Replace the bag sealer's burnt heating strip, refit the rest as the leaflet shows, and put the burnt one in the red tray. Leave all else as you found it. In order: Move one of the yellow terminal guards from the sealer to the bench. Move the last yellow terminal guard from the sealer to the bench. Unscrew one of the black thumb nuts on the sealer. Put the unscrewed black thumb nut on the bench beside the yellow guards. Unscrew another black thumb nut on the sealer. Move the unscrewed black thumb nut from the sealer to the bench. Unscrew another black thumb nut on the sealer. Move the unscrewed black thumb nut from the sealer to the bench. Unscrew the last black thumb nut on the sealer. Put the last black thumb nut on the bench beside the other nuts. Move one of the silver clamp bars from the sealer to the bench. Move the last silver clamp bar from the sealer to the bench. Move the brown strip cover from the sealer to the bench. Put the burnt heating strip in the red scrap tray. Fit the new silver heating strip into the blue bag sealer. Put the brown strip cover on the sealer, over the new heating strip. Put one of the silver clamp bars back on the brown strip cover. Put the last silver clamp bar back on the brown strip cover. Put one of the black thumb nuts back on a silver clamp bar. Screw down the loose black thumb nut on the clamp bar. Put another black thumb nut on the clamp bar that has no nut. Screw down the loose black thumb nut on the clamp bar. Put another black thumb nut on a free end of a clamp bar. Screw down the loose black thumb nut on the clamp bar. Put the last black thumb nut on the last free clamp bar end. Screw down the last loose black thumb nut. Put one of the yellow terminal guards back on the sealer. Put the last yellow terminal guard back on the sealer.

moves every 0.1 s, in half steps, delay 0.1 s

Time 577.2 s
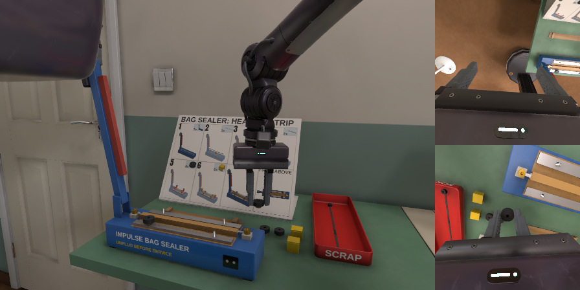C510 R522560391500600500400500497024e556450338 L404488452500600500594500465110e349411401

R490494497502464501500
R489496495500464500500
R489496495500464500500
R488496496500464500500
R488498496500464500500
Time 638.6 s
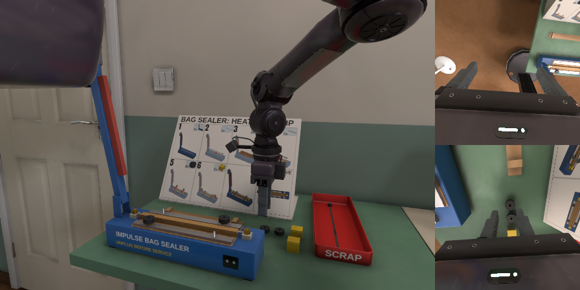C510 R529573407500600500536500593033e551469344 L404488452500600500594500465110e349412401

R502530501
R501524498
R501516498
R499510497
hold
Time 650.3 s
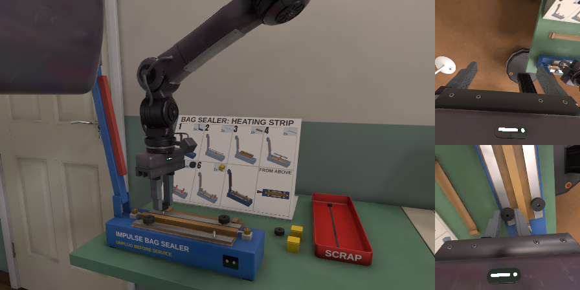C510 R468565401500600499445499416024e525457373 L403488452500600500594500465110e350414400

R502502496
R502502496
R502502496
R501504498
hold
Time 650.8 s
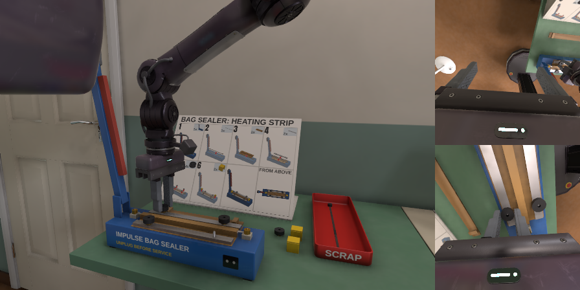C510 R468566401500600499445499416024e525458373 L403488452500600500594500465110e350414400

R501498498
hold
R501498498500500500505
hold
hold
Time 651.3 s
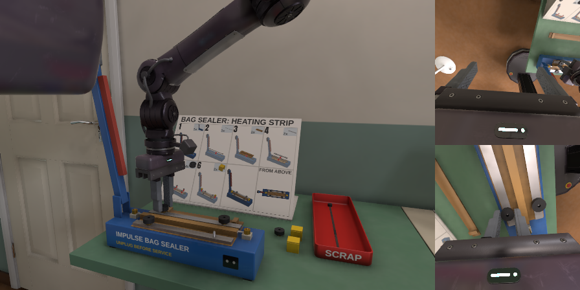C510 R468566401500600499445499416024e525458373 L403489452500600500594500465110e350414401

hold
R501500498500520500500
R501500498500542500500
R501502498502558501500
R502502496502572501500
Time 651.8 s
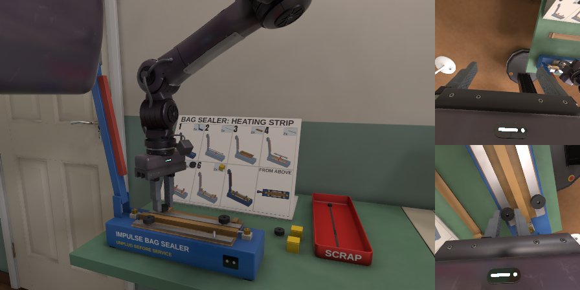C510 R468566401500600499433499426024e525459373 L403488452500600500594500465110e350414400

R502502496500578500500
R502502496500578500500
R502502496500578500500
R502502496500578500500
R502502496500578500500
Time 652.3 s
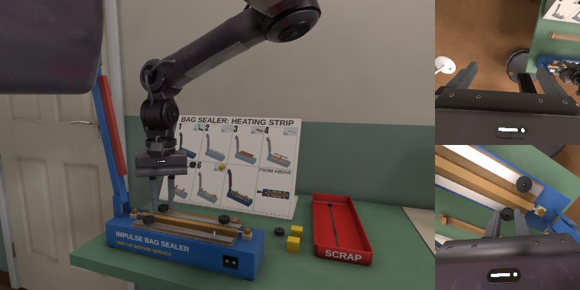C510 R468566401499600500401499489024e528466370 L403488452500600500594500465110e350414401

R502502496500580500500e503518495
R502502496500580500500e502516496
R502502496500578500500e500514496
R502502496500578500500e497502501
R502502496500578500500e497502501
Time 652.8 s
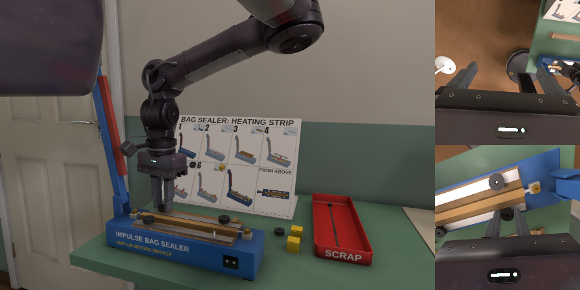C510 R468566401499600500420499560024e529470368 L403488452500600500594500465110e350414400

R501502498500578500500e497504501
R501502498500578500500e496496503
R501502498500578500500e497504501
R501502498500578500500e497502501
R502502496500578500500e498498504
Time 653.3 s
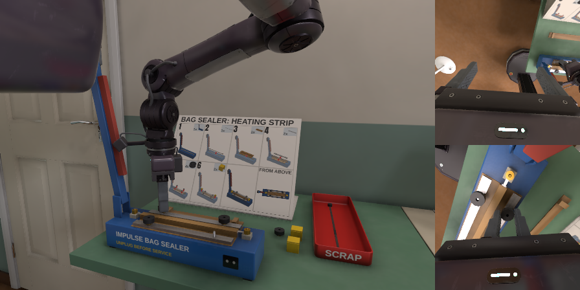C510 R468566401500600501476499597024e529470368 L403488452500600500594500465110e350413401

R502502496500578500500e500506500
R502502496500578500500e497500501
R502502496500578500500e496496503
R501502498500578500500e497506501
R499502497500578500500e496500503
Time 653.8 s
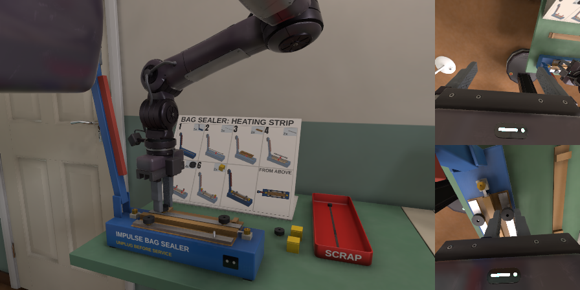C510 R469566401500600501549499587024e529470369 L403488452500600500594500465110e350413401

R501500498500578500500e497498501
R501500498500578500500e496498503
R501500498500578500500e498496504
R501500498500574500500e500504500
R501500498502564501500e502512496
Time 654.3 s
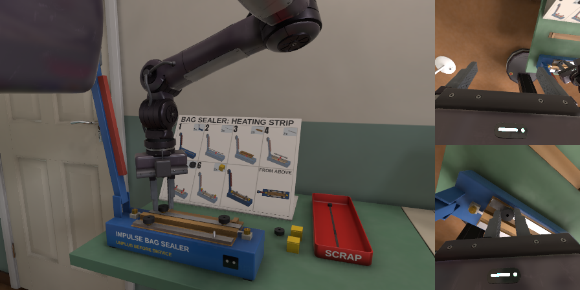C510 R469566401501600500598499522024e528469369 L403489452500600500594500465110e350414401

R501500498502550501500
R501500498500526500500
R501500498500508500500
hold
hold
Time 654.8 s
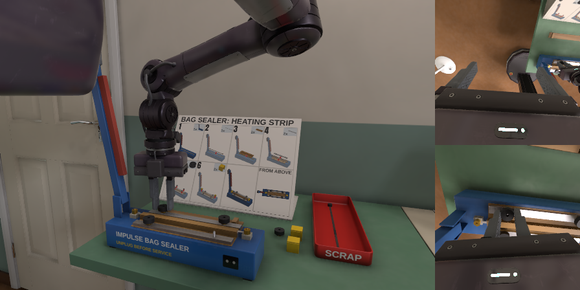C510 R469566401501600500599499484024e529471368 L403488452500600500594500465110e350414400

R501498498
R501496498
R501494498
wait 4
R502498496
hold
hold
hold
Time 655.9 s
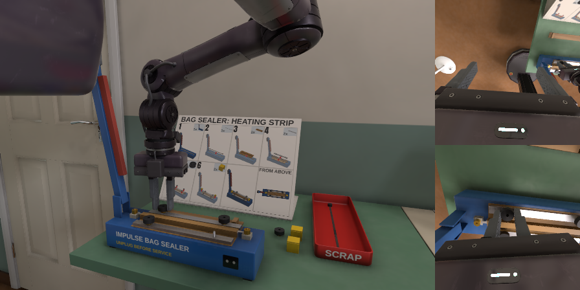C510 R469566401501600500599499485024e529471368 L403488452500600500594500465110e350414400

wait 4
R501498498500500500515
R501498498500500500508
hold
hold
R502498496500494500496
R501498498500472500500
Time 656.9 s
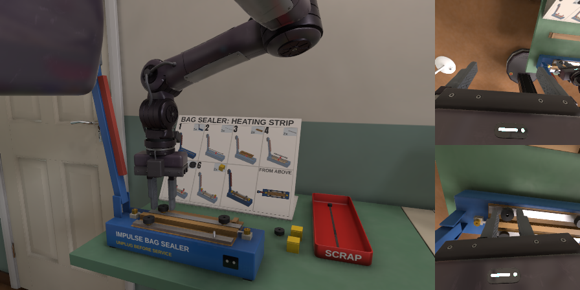C510 R469566401501600500599499485032e529471368 L403488452500600500594500465110e350414400

R499496497500446500500
R499496497500424500500
R502498496500408500497e496474509
R502498496500402500500e496470509
R502498496500402500500e494472508
